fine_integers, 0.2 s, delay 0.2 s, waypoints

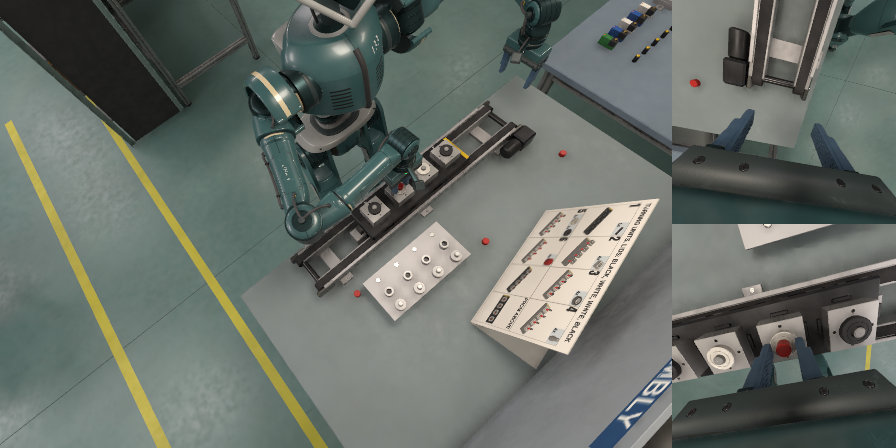R 337 -45 1013, 0 0 -100, 0 -100 0, 32. L 320 430 1071, 0 0 -100, -100 0 0, 80. Base. Camera 682 -409 1943, -37 15 -92, 62 77 -13
33732,-4480,101300,31399,-33,-3,3195,31982,42999,107097,-22192,22220,-34,7983,0,0,0

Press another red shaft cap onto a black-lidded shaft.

33741,-4479,101812,31414,-57,22,3295,31927,43064,107116,-22191,22220,-36,7983,-14,31,8
